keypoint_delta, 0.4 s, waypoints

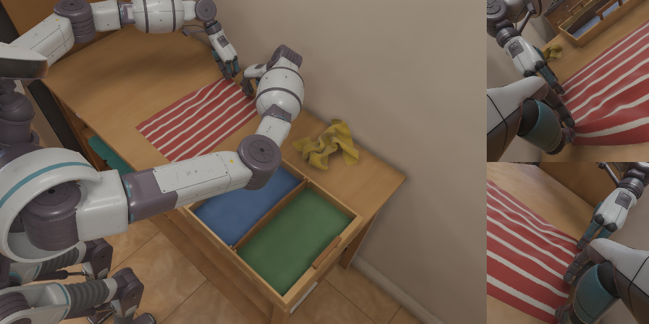R 34 1070 1096, 0 100 1, -71 -1 70, 47, tips 21 24 153, 30 91 155, 5 91 155. L -79 1059 1208, 3 100 3, -71 0 70, 0, tips 23 -52 151, 30 -72 154, 6 -69 153. Base. Camera 1114, -1 81 59, 100 1 0

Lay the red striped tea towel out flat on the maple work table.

R501524502498499501504500495t500501501i500500500m500500500 L500500500497500503503500497t501486495i500514495m500504498 B500500500
